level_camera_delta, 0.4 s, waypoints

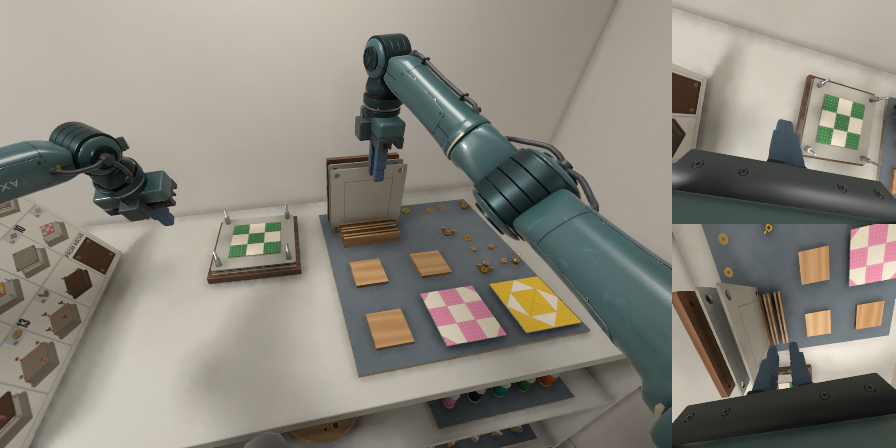R 82 288 543, 0 100 2, 24 2 -97, 16. L -340 357 477, 2 90 43, 98 -9 15, 0. Base. Head -12 38. Camera 495, 0 61 79, 100 0 0

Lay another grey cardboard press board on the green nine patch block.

R508499502498506500500 L499500500500501500500 B500500500 E500500
